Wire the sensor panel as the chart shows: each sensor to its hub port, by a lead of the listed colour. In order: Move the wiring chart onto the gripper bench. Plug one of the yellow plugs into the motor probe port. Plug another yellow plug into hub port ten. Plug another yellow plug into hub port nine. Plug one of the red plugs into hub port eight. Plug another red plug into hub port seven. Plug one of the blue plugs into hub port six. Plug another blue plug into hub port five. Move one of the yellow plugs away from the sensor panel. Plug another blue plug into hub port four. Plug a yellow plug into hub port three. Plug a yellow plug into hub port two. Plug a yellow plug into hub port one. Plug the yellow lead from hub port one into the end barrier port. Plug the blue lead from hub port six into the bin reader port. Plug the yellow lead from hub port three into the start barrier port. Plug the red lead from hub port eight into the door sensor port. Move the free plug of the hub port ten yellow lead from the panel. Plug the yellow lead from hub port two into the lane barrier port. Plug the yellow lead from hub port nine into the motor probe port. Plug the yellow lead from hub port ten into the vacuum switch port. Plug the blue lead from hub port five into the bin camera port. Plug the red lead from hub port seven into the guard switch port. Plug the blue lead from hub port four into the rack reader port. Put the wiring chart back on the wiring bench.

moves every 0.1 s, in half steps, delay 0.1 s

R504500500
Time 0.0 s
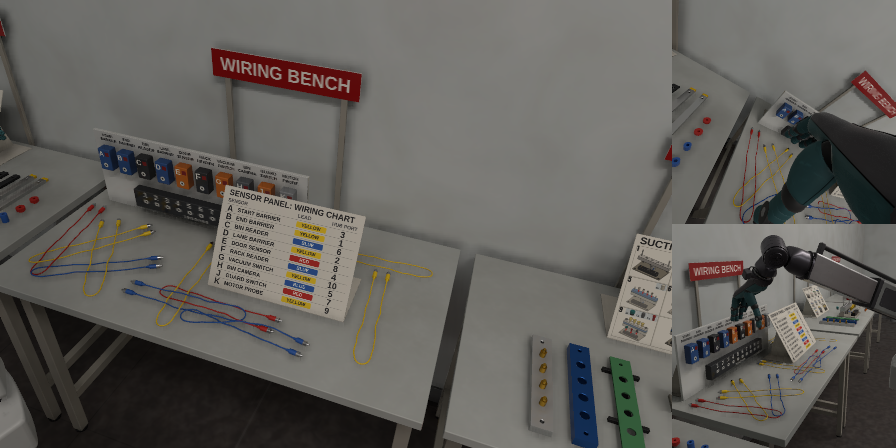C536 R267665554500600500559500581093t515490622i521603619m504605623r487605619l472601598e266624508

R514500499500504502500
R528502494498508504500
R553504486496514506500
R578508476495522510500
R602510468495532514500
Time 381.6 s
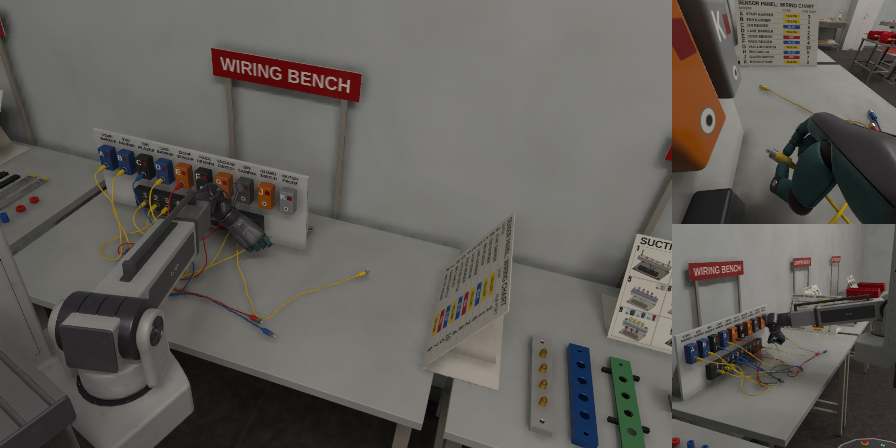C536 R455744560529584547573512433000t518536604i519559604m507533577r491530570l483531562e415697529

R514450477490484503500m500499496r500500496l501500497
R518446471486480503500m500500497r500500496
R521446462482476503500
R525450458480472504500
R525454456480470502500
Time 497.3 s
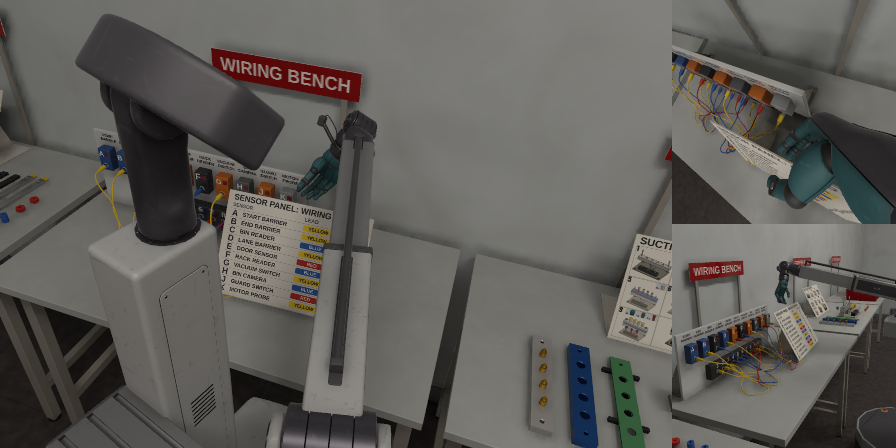C536 R484681543432552449503572570033t515523622i521572623m504571623r487572619l472574608e519641523

R504468494
R504484496
hold
hold
hold
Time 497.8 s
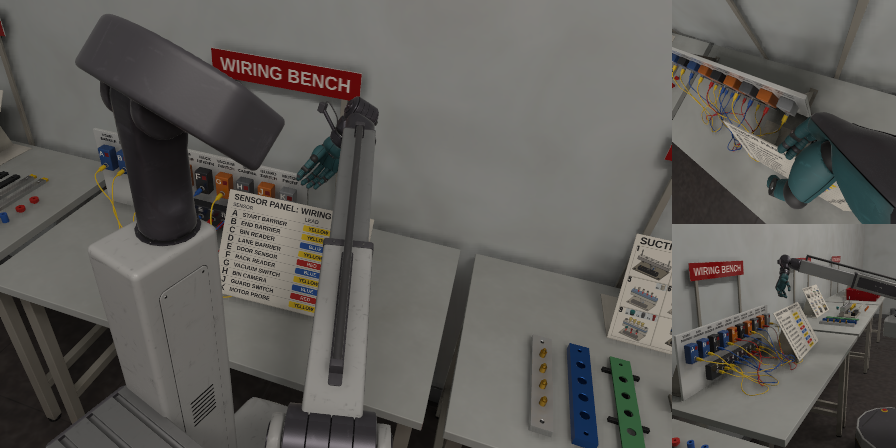C536 R484673542432552449503572569033t515523622i521572623m504571623r487572619l472574608e519635522

hold
hold
hold
hold
hold
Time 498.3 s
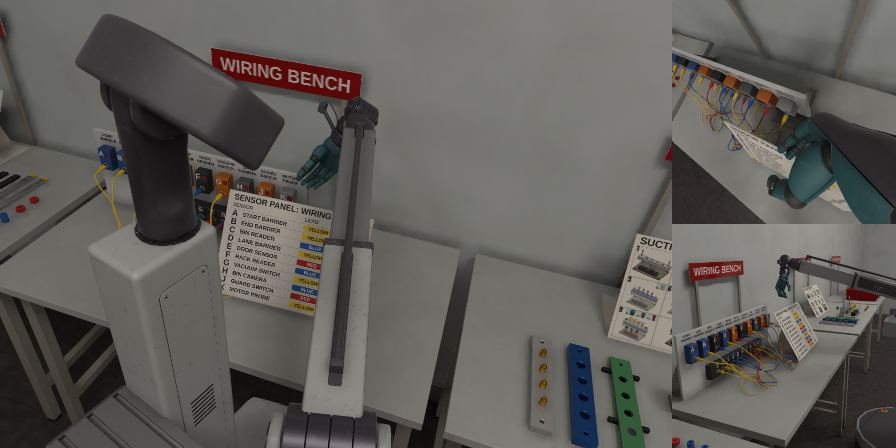C536 R484673542432552449503572569033t515523622i521572623m504571623r487572619l472574608e519635522

hold
hold
hold
hold
hold
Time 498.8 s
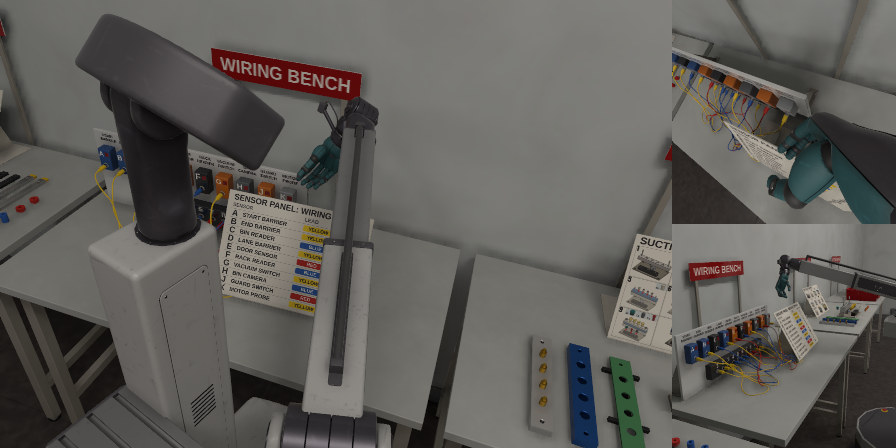C536 R484673542432552449503572569033t515523622i521572623m504571623r487572619l472574608e519635522

done
